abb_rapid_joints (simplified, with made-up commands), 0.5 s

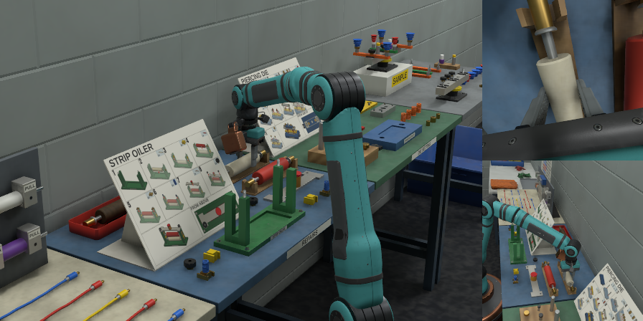R joints 47 12 97 0 71 -122, 539 -512 855, 0 0 -100, -97 26 0, 43. Base. Camera -169 1783 1724, 28 -90 -34, -95 -30 0
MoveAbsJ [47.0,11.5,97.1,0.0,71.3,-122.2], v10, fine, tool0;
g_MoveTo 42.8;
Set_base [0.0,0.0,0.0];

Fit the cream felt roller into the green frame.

MoveAbsJ [46.4,6.3,95.9,0.1,77.6,-121.6], v150, fine, tool0;
g_MoveTo 32.8;
